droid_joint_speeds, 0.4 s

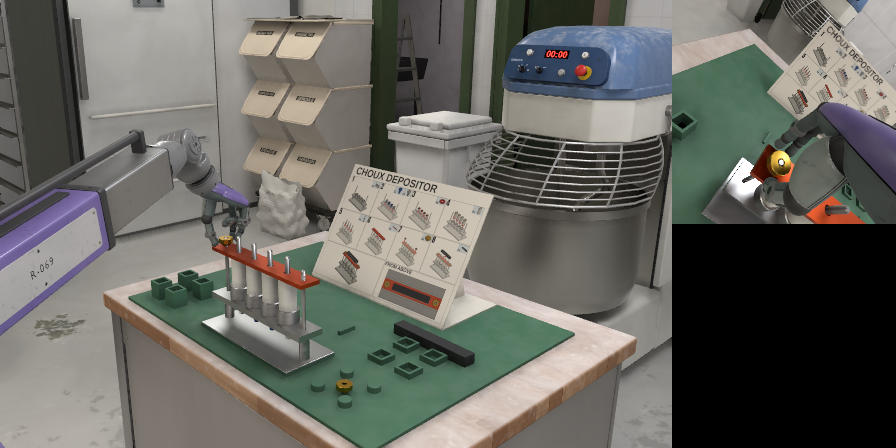R joints -32 98 183 -17 -66 31, 718 370 1099, -2 1 -100, 100 5 -2, 36, tips 15 22 122, 24 73 124, 6 73 123, -9 31 78, -18 32 69. Torso joints 712. Base. Camera -36 -784 1550, 65 70 -30, 74 -68 0

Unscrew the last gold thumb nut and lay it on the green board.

[-0.18, -0.03, 0.182, -0.62, -1.16, 1.98, 0.64, 0.000, 0.005, 0.000, 0.000, -0.009, -0.001, 0.000, -0.004, 0.000, 0.000, 0.000, 0.000, -0.001, 0.001, 0.002, 0.000, 0.000, 0.000, 0.000]
